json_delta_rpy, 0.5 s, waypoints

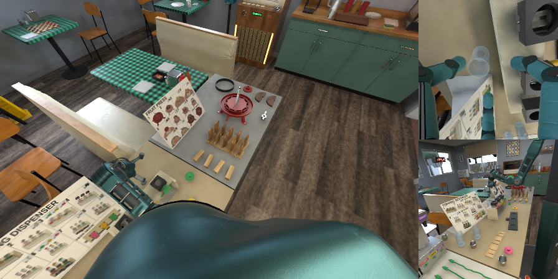R 492 175 199, -1 0 -100, -99 15 1, 73, tips 0 -45 153, 39 23 153, -39 22 153. Base. Head -25 55. Camera 95 -31 924, 52 -24 -82, -42 -91 0

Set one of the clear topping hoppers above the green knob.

{"arm": {"position": {"x": 14.2, "y": 34.8, "z": -20.4}, "rotation": {"roll": 0.0, "pitch": -0.3, "yaw": 16.8}, "thumb": {"thumb_x": 0.0, "thumb_y": -0.6, "thumb_z": 0.4}, "index": {"index_x": -0.5, "index_y": 0.1, "index_z": -0.5}, "middle": {"middle_x": 0.2, "middle_y": 0.3, "middle_z": -0.5}}}
